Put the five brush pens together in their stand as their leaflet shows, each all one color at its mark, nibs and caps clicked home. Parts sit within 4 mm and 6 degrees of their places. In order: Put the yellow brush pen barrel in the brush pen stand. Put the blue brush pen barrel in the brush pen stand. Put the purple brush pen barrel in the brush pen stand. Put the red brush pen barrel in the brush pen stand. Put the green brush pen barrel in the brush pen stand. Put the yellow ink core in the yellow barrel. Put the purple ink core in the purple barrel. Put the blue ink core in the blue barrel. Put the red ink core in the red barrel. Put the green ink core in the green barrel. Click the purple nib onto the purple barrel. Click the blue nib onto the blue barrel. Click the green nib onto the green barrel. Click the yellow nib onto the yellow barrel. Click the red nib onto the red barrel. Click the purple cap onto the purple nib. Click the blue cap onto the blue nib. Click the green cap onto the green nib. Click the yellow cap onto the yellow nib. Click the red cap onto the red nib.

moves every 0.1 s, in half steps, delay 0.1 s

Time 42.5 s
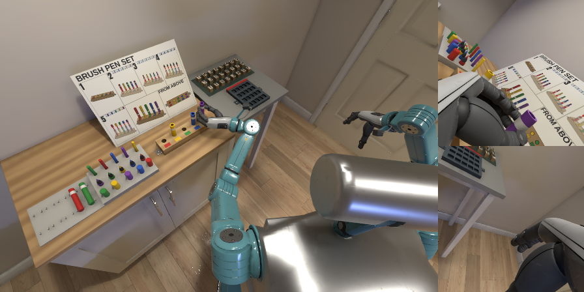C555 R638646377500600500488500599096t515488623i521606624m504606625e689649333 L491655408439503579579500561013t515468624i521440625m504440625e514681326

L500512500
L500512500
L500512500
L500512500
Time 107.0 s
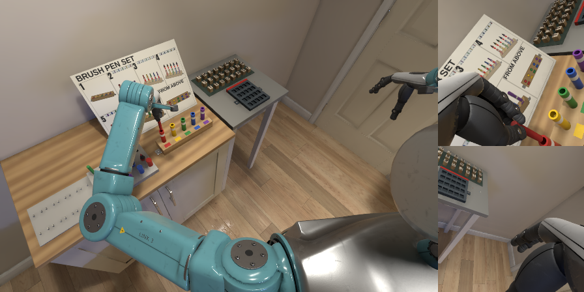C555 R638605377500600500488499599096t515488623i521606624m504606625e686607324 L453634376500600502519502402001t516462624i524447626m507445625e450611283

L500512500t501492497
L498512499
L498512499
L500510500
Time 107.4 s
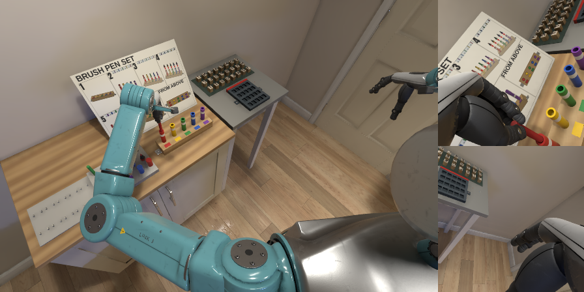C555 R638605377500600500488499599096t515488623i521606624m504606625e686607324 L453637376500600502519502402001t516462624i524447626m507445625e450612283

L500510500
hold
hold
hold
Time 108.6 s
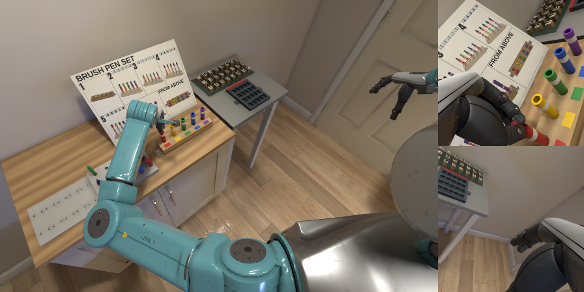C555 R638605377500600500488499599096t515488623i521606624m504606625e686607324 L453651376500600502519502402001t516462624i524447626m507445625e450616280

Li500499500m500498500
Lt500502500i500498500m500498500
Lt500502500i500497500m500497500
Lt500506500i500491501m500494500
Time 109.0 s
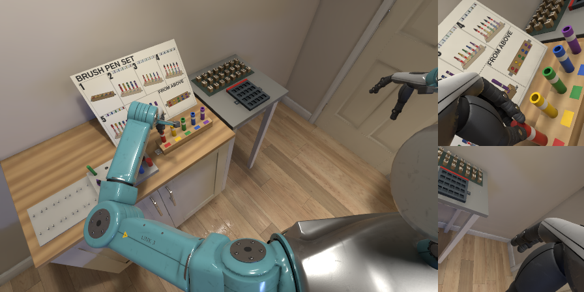C555 R638605377500600500488499599096t515488623i521606624m504606625e686607324 L453651376500600502519502402005t516464624i524445626m507443626e450616280

Lt500506500i500491500m500493500
Lt499504500i500494499m500496500
hold
hold
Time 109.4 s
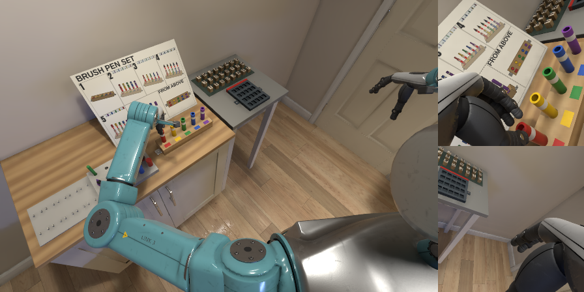C555 R638605377500600500488499599096t515488623i521606624m504606625e686607324 L453651376500600502519502402018t516470624i524436626m507436626e450616280

Li499500500
hold
Li500501500
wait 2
L470486481
L437476458497500501500
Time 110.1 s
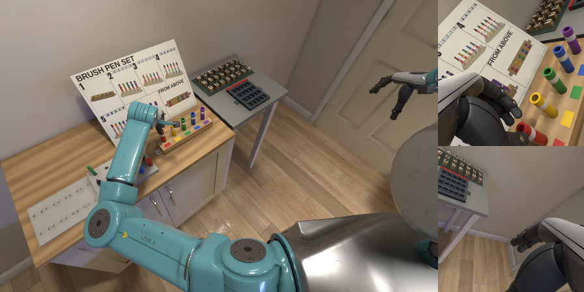C555 R638605377500600500488500599096t515488623i521606624m504606625e686607324 L452651376500600502519502402019t515470624i524437625m507436626e450616280

L415482443
L410502440
L406510438
L406512438498498499500
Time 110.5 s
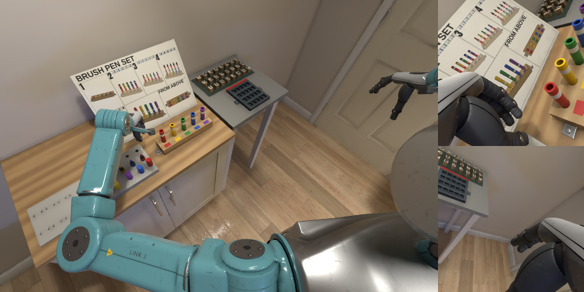C555 R638605376500600501488499599096t515488623i521606624m504606625e686607324 L437649366500600501519501402019t515470624i524437625m507436626e445610270

L406512438
L406512438
L406510438
L406512438497500501500
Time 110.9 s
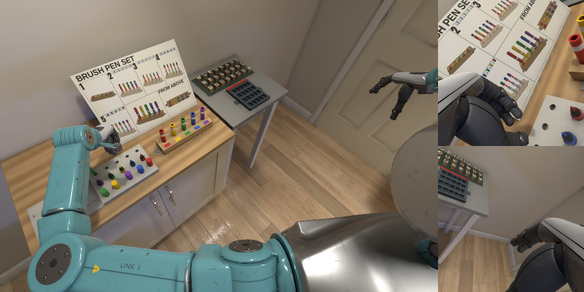C555 R638605377500600500488499599096t515488623i521606624m504606625e686607324 L414651351500600501519501402019t515470624i524437625m507436626e442603260

L409512438
L415512443
L445508463
hold
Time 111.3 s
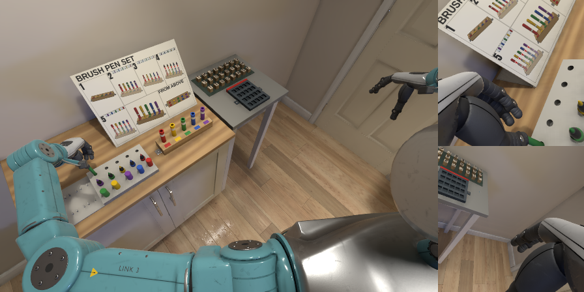C555 R638605377500600501488499599096t515488623i521606624m504606625e686607324 L395654339500600500519500402019t515470624i524437625m507436626e442602259

L498500499
hold
L500504500
L502512501e501500498
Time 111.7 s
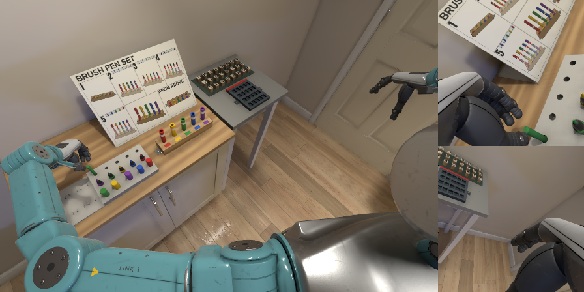C555 R638605377500600500488499599096t515488623i521606624m504606625e686607324 L395654338500600500519500402019t515470624i524437625m507436626e442602259

L501524503e502500501
L499528502e503508504
L499530502t500497500i500503500m500504500
L500524500t500495500i500505500m500506500
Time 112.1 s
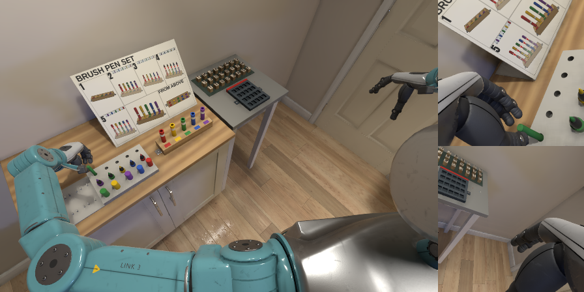C555 R638605377500600501488499599096t515488623i521606624m504606625e686607324 L395659338500600500519500402018t515470624i524437625m507437626e442603260

L500512500t500495500i500505500m500506500
Lt500495500i500505500m500506500
Lt500495500i500505500m500506500
Lt500495500i500506500m500506500
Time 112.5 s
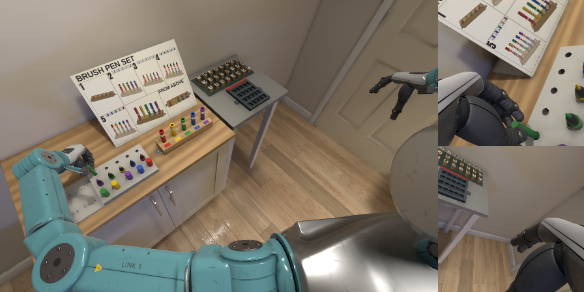C555 R638605377500600501488499599096t515488623i521606624m504606625e686607324 L395661338500600499519499402007t515465624i524442626m507443626e443605261

Lt500500499i500506500m500501499
Lt500496498i499502499m500503498
Lt501491497i498502498m499504497
L500498500t501492498i499500499m499503499
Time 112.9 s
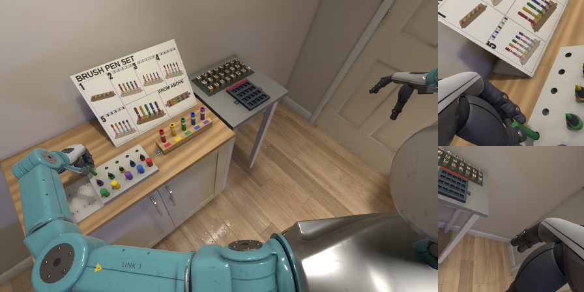C555 R638605377500600500488499599096t515488623i521606624m504606625e686607324 L395661338500600499519500402003t515464624i524446626m507446626e443605261

L500486500
L502470501t500495499i499503499
L512448507502500501500
L527436517
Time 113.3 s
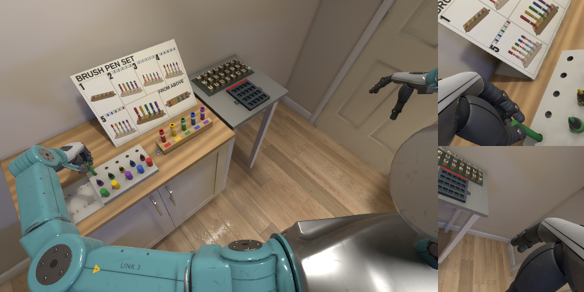C555 R638605377500600500488500599096t515488623i521606624m504606625e686607324 L395657339500600500519500402002t515462624i524444626m506447626e442603260

L551446535
L574462553
L583468560503500499500
L586470559t500494498i499504498
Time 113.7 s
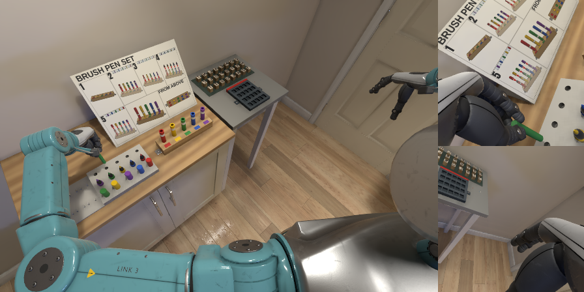C555 R638605377500600500488500599096t515488623i521606624m504606625e686607324 L407646347499600500519500402002t515462624i524444626m506447626e442599259

L586470559503500499500t500493498i499505498m500503498
L585470561
L585470561503500499500
L585470561
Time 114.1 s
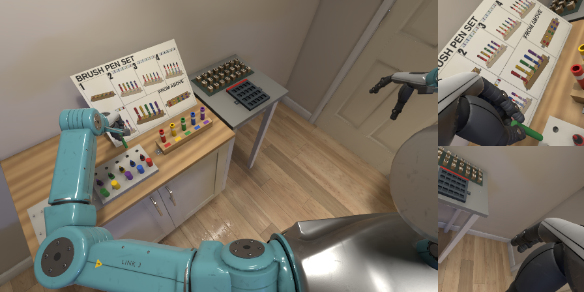C555 R638605377500600500488499599096t515488623i521606624m504606625e686607324 L425640360499600502520502402001t515462624i524445625m506447625e443603264

L586470559
L585472561502502501500
L585478561t500495499i499503499m500502500
L587482562503500499500
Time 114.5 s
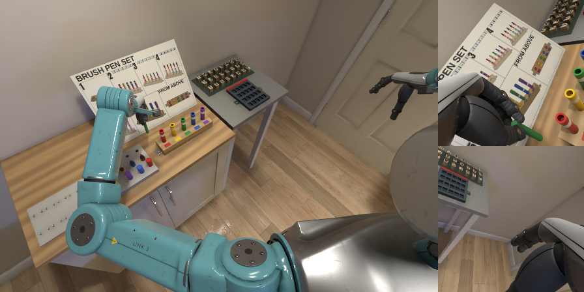C555 R638605377500600501488499599096t515488623i521606624m504606625e686607324 L444634373499600503519503402001t515462624i524445625m506447625e447609277

L589488561503500499500
L589492561502500501500m500502499
L588494563503500502500
L581494559
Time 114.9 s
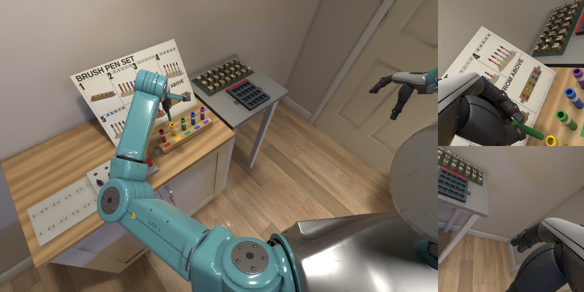C555 R638605377500600501488499599096t515488623i521606624m504606625e686607324 L462631386499600504519505402002t515462625i524445625m506447626e455612293

L551496535
L518498512
hold
hold
